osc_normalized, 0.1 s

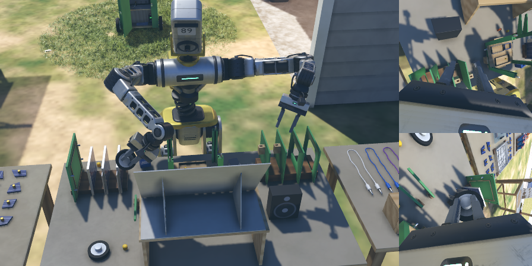R 507 -279 273, -16 -68 -72, -21 -69 69, 25. L 442 343 328, 24 -35 -91, -45 -87 21, 45. Base. Camera 1755 -151 1334, -79 9 -61, 12 99 0

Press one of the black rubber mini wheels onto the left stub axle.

[0.000, 0.000, 0.000, 0.000, 0.000, 0.000, 0.76, 0.000, 0.000, 0.000, 0.000, 0.000, 0.000, 0.18, 0.000, 0.000, 0.012]
